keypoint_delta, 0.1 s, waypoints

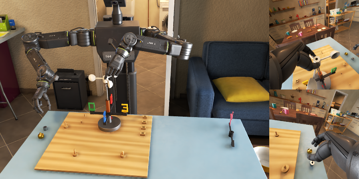R -464 672 1073, 35 87 -36, -54 -13 -83, 34, tips 13 16 104, 20 63 105, 5 63 106, -8 33 55, -18 33 50. L -144 499 1089, -50 87 1, 10 5 99, 10, tips 12 -24 104, 13 -55 105, 5 -38 54, -9 -35 48, -18 -35 44. Base. Camera 797, -1 47 88, 100 2 0

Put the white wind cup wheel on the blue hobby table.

R499501501503500503498499496t500500500i500500500m500500500r500500499l500500499 L500500500499500490501500510t501493498i501507498m500500500r500500500l500501501 B500500500
